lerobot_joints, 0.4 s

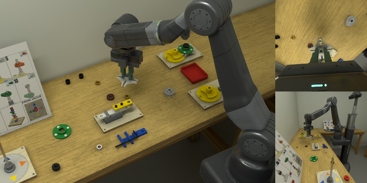R joints -32 39 76 0 65 80, 553 227 122, 0 0 -100, -74 -67 0, 17. Torso joints 413. Camera -415 666 1061, 64 -32 -69, -45 -89 0
{"j1.pos": -31.6, "j2.pos": 38.6, "j3.pos": 75.8, "j4.pos": 0.0, "j5.pos": 65.4, "j6.pos": 79.6, "grip.pos": 16, "t1.pos": 413.0}

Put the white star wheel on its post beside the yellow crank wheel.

{"j1.pos": -22.2, "j2.pos": 29.8, "j3.pos": 90.6, "j4.pos": -0.1, "j5.pos": 59.5, "j6.pos": 68.2, "grip.pos": 0, "t1.pos": 413.0}
